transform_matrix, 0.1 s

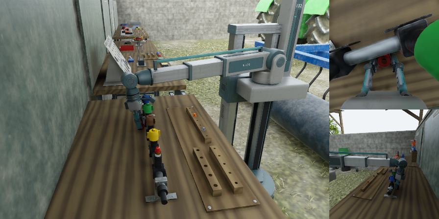R 212 -741 27, 5 17 -98, 95 -30 0, 33. Camera 1237 -783 568, -90 15 -41, 16 99 -1
matrix: 0.292 0.955 0.053 0.212 0.940 -0.297 0.166 -0.741 0.174 0.001 -0.985 0.027; gripper: 0.033

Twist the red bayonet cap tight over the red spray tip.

matrix: 0.291 0.955 0.059 0.211 0.943 -0.297 0.148 -0.743 0.159 0.013 -0.987 0.056; gripper: 0.023
